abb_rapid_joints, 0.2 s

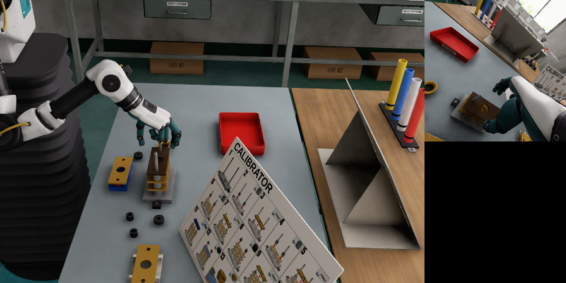R joints 6 29 120 21 -86 19, 450 -339 958, 0 0 -100, 99 -10 0, 69, tips 15 4 124, 24 88 126, 7 88 125, -10 40 66, -21 39 60. Torso joints 400. Base. Camera 498 -1347 1683, 8 81 -58, 100 -8 3
MoveAbsJ [5.6,29.3,120.4,21.1,-86.1,19.3], vmax, fine, tool0;
g_MoveTo 68.8;
Set_thumb [14.6,4.5,124.4];
Set_index [23.5,88.0,125.8];
Set_middle [6.6,88.4,125.3];
Set_ring [-10.3,40.4,66.3];
Set_little [-20.9,39.2,59.6];
Set_torso [400.3];
Set_base [0.0,0.0,0.0];

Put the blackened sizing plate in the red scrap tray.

MoveAbsJ [3.9,27.4,118.2,19.2,-82.7,17.7], vmax, fine, tool0;
Set_thumb [14.7,4.6,124.4];
Set_index [23.5,88.2,125.8];
Set_middle [6.5,88.4,125.6];
Set_little [-20.7,39.2,59.7];
